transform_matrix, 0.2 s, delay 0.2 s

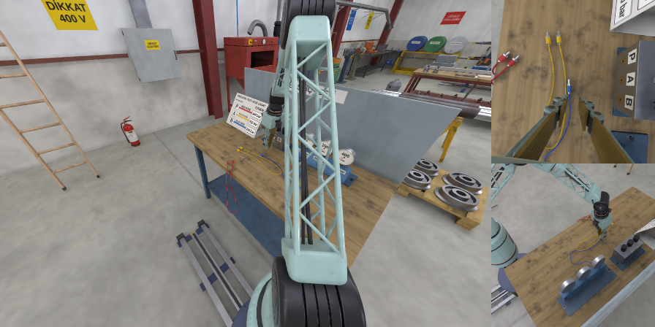R 685 -589 107, 11 0 -99, -3 -100 0, 30. Base. Camera 46 155 716, 60 -50 -62, -65 -76 0
matrix: 0.993 -0.032 0.110 0.685 -0.032 -0.999 -0.003 -0.589 0.111 0.000 -0.994 0.107; gripper: 0.030
base: 0.000 0.000 0.000

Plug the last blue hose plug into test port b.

matrix: 0.986 0.115 0.122 0.713 0.115 -0.993 0.013 -0.573 0.123 0.001 -0.992 0.093
